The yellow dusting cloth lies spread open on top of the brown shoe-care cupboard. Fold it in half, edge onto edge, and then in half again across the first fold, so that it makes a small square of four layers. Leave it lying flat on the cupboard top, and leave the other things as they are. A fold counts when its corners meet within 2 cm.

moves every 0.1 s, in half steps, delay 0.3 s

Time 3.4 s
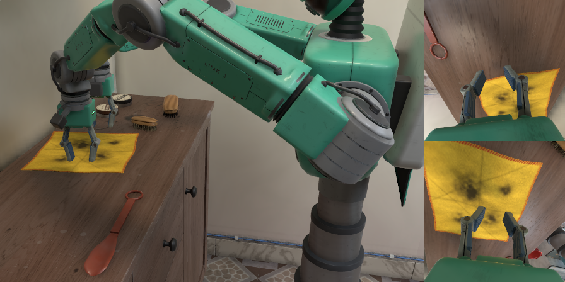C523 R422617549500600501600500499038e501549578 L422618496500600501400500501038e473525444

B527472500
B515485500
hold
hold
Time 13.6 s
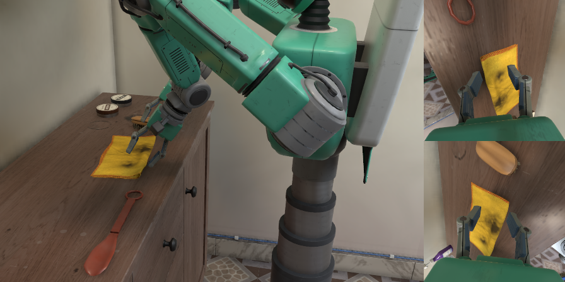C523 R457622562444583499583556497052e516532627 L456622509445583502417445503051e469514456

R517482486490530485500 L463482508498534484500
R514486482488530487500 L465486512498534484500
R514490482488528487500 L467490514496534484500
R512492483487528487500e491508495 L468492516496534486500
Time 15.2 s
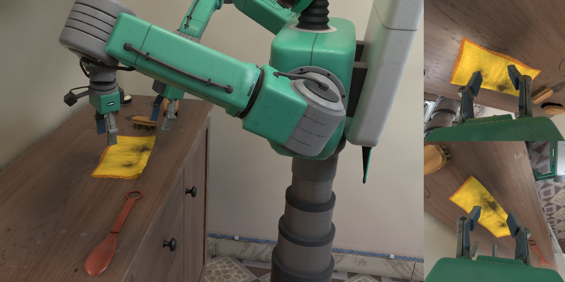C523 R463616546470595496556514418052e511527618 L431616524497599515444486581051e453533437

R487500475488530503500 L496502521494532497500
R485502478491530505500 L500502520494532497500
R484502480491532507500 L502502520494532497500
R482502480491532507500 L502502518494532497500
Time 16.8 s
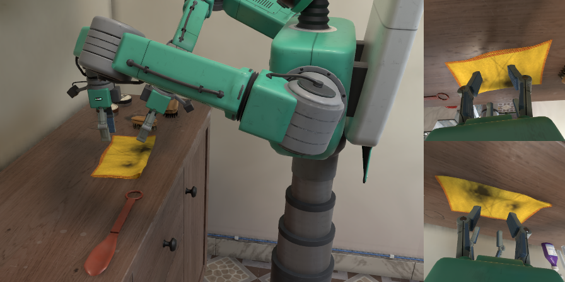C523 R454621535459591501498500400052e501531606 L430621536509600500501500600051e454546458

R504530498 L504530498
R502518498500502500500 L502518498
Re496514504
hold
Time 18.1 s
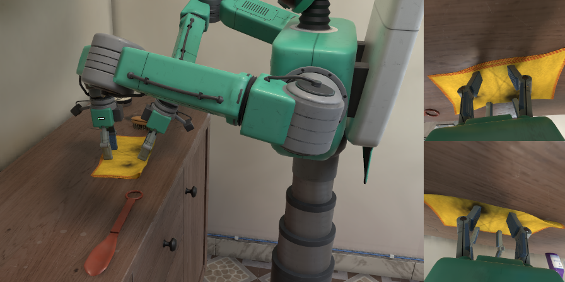C523 R454633535459591501498500400044e497540604 L431633536508600500502499600044e453553459

R502508500500500498490 L502508496500500500490
R502508498500500498490 L502508496500500500490
R502508498500500500490 L499506494498500498490
R502508500500500500490 L500506496498500498490
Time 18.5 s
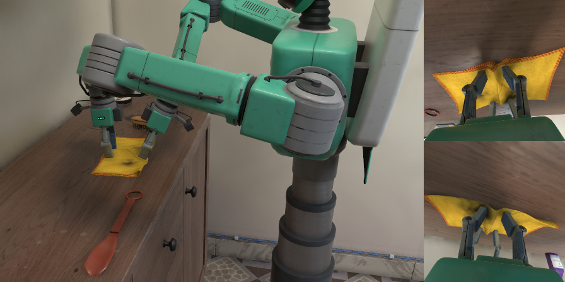C523 R454633536459591501498500400027e497540604 L431633536508600500503500600028e453553460

R502506500500500498492 L500506496498500498492
R502506500500500498493 L500506496500500500493
R502506500500500498494 L500506496500498500495
R504506500500500498495 L500506496500498500495
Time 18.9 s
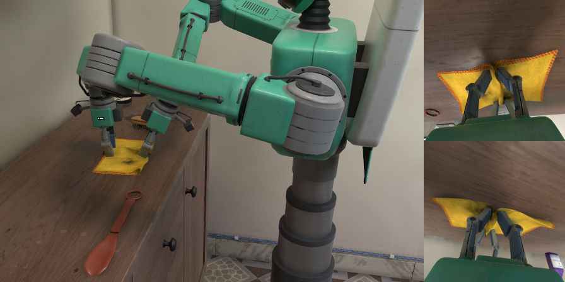C523 R454633535458591501498500400014e497540604 L431633536509600500503500600014e453554460

R504506498500500498495
R504506498500500500495
hold
hold
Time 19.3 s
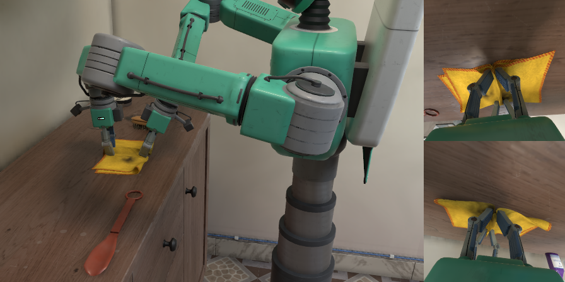C523 R454633536459591501498500400009e497540604 L431633536509600500502499600006e453553460

hold
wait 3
R504482498 L500484496
R504456500 L500458496
R505428506e522460518 L500428504e504474502
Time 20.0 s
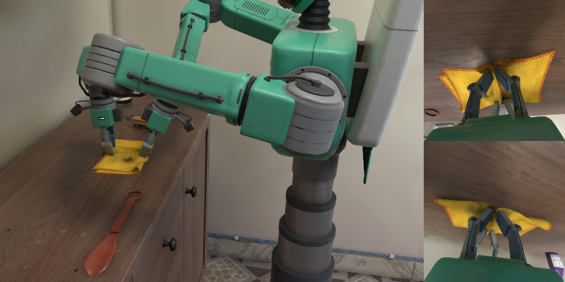C523 R454633536458591501497500400009e497540604 L431633536509600500502499600006e453553460

R506412517e533454528 L504410518e510472513
R506408536e545454543 L502406536
R504412554e552460554 L502410554
R503424566e555470558 L501422566
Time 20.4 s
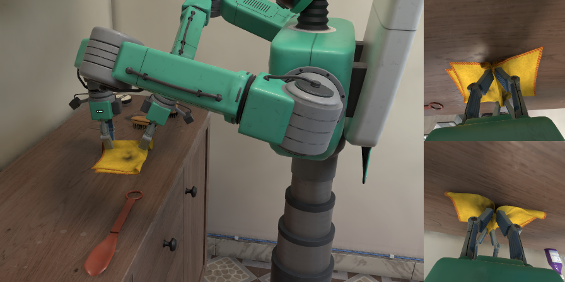C523 R454625536459591501498500400009e500535606 L431626537509600500502500600006e454550459

R503438566e552480554 L503436566
R504460554e541492542 L504458554
R504478536e525500529 L502476536
R502490516 L500490516
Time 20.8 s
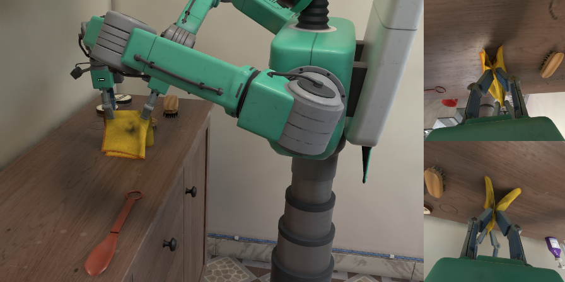C523 R454606548459591501498500400009e514524620 L431607549509600500502500600006e461545473

hold
hold
hold
hold
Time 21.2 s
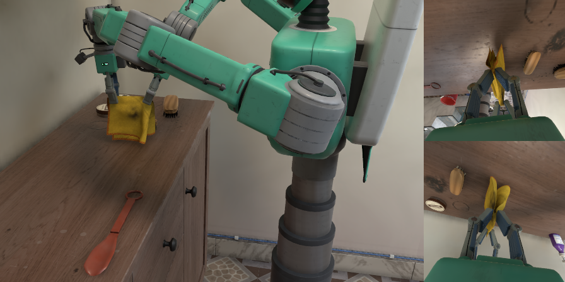C523 R455602556459591500498499400009e518524623 L431603556509600500502500600006e465546480

hold
hold
hold
hold
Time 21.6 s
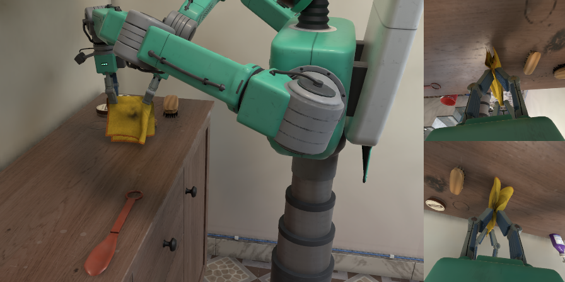C523 R455602555459591501498500400009e517524623 L431603556509600500502500600006e465546480

hold
hold
hold
hold
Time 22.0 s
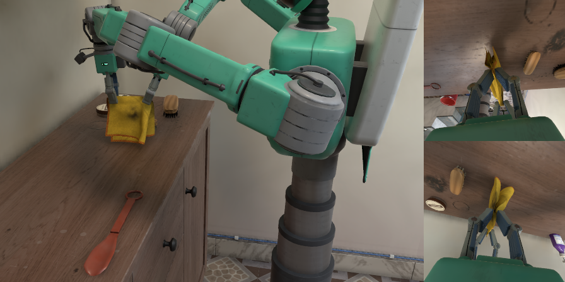C523 R455602555459591501498500400009e517524623 L431603556509600500502500600006e465546480

hold
hold
hold
hold
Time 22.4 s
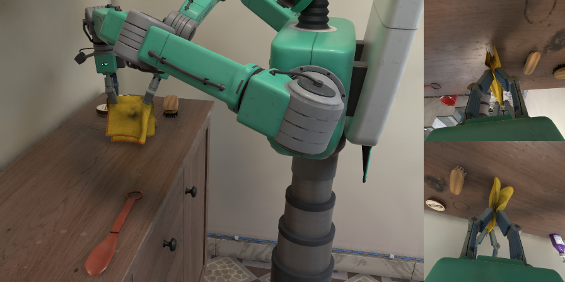C523 R455602556459591501498500400009e518524623 L431603556509600500502500600006e465546480

hold
hold
hold
hold
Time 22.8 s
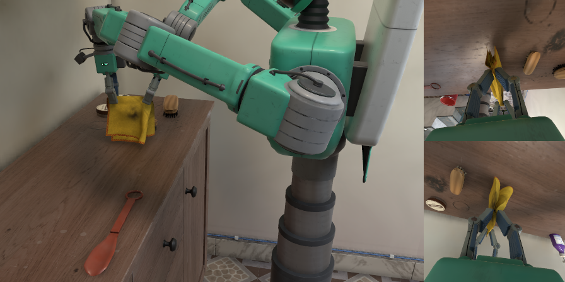C523 R455602556459591501498500400009e518524623 L431603556509600500502500600006e465546480

hold
hold
hold
R502518486508500499500 L500518486504500502500
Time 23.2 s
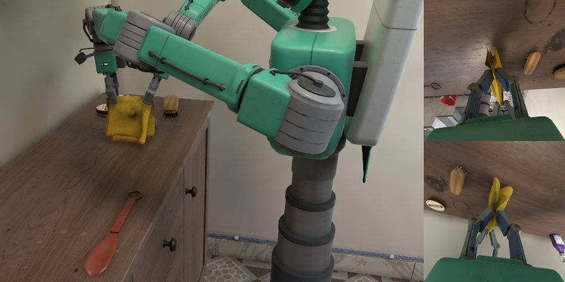C523 R455602556459591501498500400009e517524623 L431603556509600500502500600006e465546480

R503536473516500498500 L499536472510500501500
R500542450522500500500 L498542448514500500500
R500534432524500499500e437502406 L496534430516500500500
R501528417524500499500e436508393 L499526420518500500500
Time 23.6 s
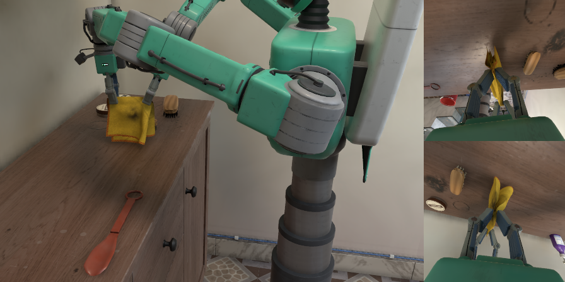C523 R455603555459591502498502400009e516524622 L431604556509600501502499600006e464546478

R502524413524500499500e443508386 L500522415518500498500
R502522415522500502500e452508383 L500520415516500498500
R502522415520500502500e459518386 L501520417514500500500
R503526417518500500500 L501522419512500501500
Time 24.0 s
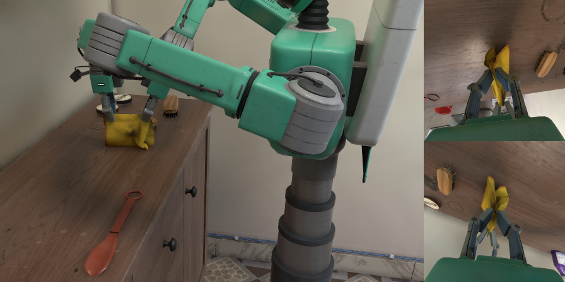C523 R454612541460590519498520402008e501524596 L431613541509599513502487599006e453544451

R503530419518500500500 L501528419512500499500e489522403
R503536423518500500500 L502534425512500499500e492530410
R502538429518500500500 L500538432512500499500
R503536439516500500500e490544409 L501534441512500499500
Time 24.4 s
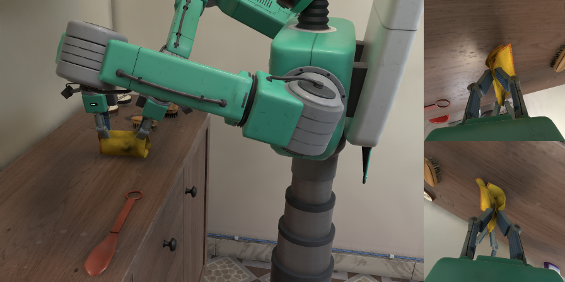C523 R454617526460586531498533406008e495526579 L430618526509597522502478597006e450544435

R502530449514500502500e490552433 L503528451510500501500
R504522463510498503500e489552457 L504520465506500501500
R503514475506498501500e491542475 L502512478504500500500
R503506488 L503504490
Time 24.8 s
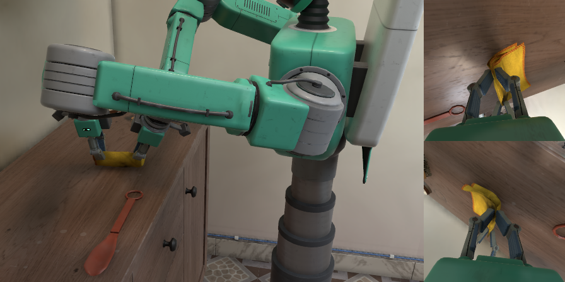C523 R453625511461582542498545411005e492533557 L430625512510595531502469595006e449549418

R504500496
hold
hold
hold
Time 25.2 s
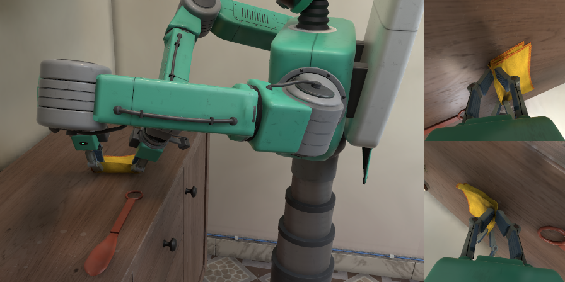C523 R453629505460579546498550413005e490541551 L430629506510593534502465594006e450552411

R502502500e496516498 L502504498
R502504500e492526503 L501510494
R502504498e492526503 L501510488
R502500496e494522501 L500504486
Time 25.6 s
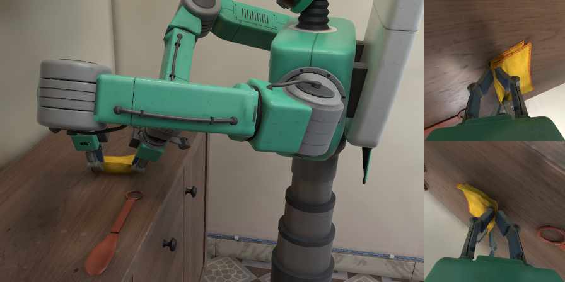C523 R453629505460579546498550413005e490541551 L430629506510594534502466594006e450552411

R504498496e496518498
Re498510498
hold
hold
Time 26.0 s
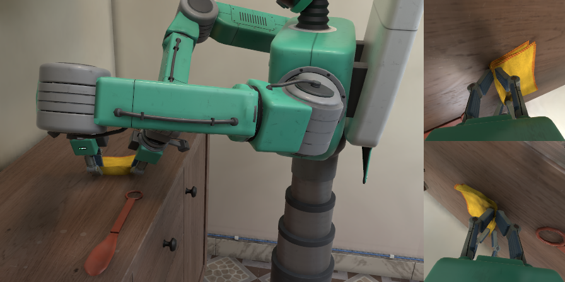C523 R453630504460579546498550413005e489545552 L430631504510594534502466594006e450553409

hold
hold
R504498502500500500529 L502496500500500500528
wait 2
R502496502 L502498502
hold
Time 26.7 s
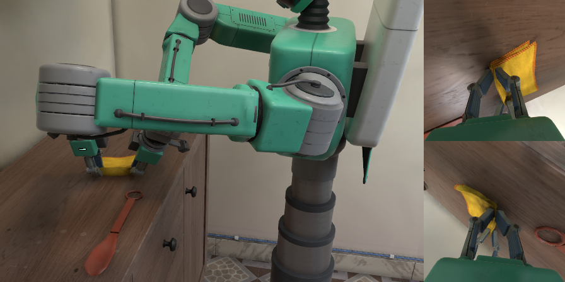C523 R453630504460579546498550413005e489546552 L430631503510593534502466594006e450553409

hold
hold
hold
hold
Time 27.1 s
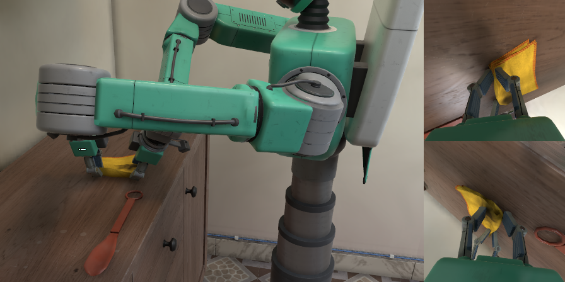C523 R453630504460579546499550413034e489546552 L430631503510593534502466594006e450553409

hold
R504496500 L504496498
R503490490 L502492482
R502480482 L502488462
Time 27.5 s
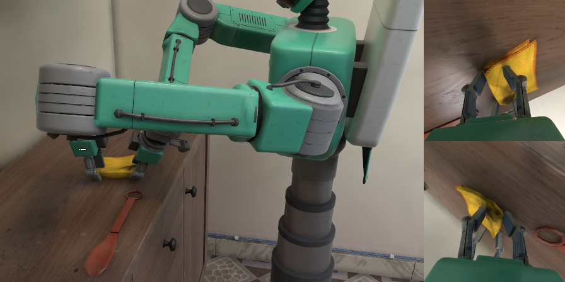C523 R453630504460579546498550413034e489546552 L430631503510593534502466594034e450553409

R502472480 L501484452
R504468481 L503480455
R504468483492500501500 L503472472494500501500
R506470483484500500500 L503464488488500501500
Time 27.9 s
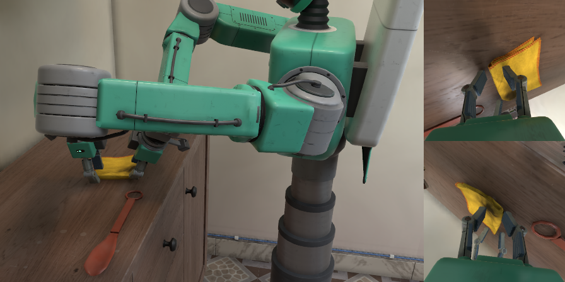C523 R453627501460579546498550413034e489545551 L430630498510593534502465594034e451552405

R506472485478500500500e497496527 L502460500484500502500e498478518
R509472487478500500500e495498529 L502460504484500500500
R512466501480500500500 L502456516486500500500
R518458518482500500500 L503452530488500499500
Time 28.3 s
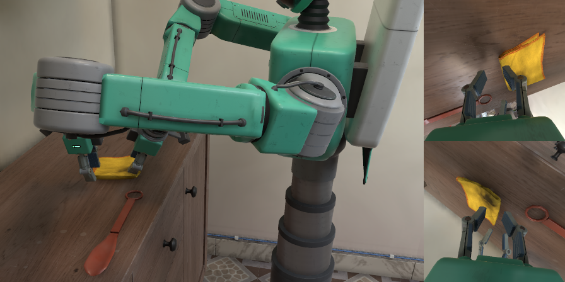C523 R454622497460582540499543410034e490542551 L429624492509595530502470595034e453548400

R521454528482500500500 L504450538488500499500
R524452532482500500500e505478566 L503448542488500501500
R533444543478502500500e510476589 L502438556484500502500
R543436556472502501500e519474613 L504434570480500500500
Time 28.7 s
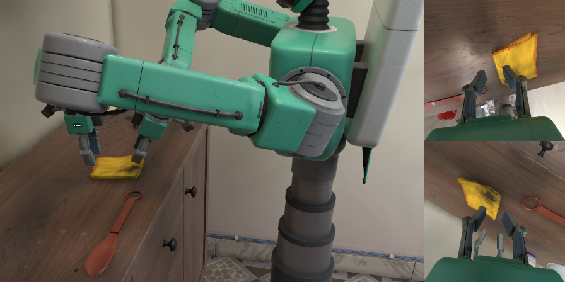C523 R457613499460588526498528404034e490536564 L430614497510598519502481598034e452540409

R541444556472500499500e523482612 L506444568480500500500
R531462547474500499500e523494594 L506462550482500502500
R517482524484500500500e512504553 L503480524490500501500
L500492504
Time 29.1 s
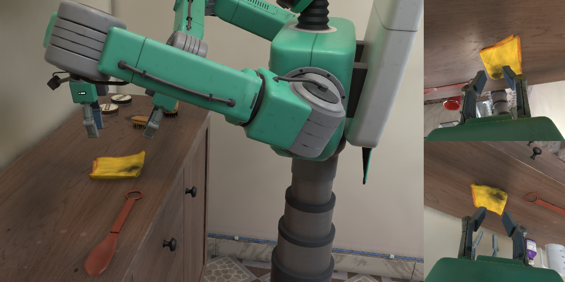C523 R463603507459590512498512401034e493531579 L430603508509599508502492600034e452534423

hold
hold
hold
hold
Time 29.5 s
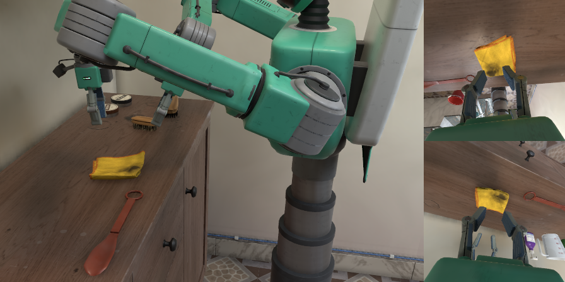C523 R466599512459591503498502400034e496531592 L430600513509600501502498600034e454532433

R502496504 L502496504
hold
R502498504
R502498502
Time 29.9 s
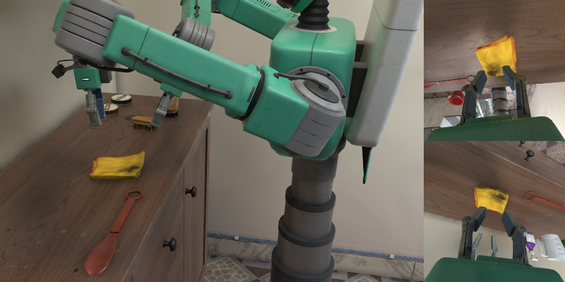C523 R466600512459591503498503400034e496531592 L430600513509600502502498600034e453532433

hold
hold
R498526516499500490466 L494502501
R492556533498500480500e492550533 L482508502
R484586550497502470500e489576544 L470516503
